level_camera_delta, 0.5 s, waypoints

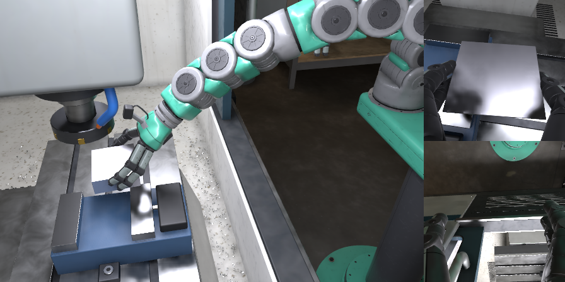R 273 384 1008, 0 100 0, 19 0 -98, 126, tips 0 -75 146, 12 74 147, -12 74 147. L -207 518 627, -72 65 -22, -29 0 96, 102, tips 0 63 145, 12 -56 147, -12 -57 147. Camera 639, 0 59 81, 100 0 0

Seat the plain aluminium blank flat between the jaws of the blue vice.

R500500500500500500500 L498500405499508501485t500474502i500524500m500524500
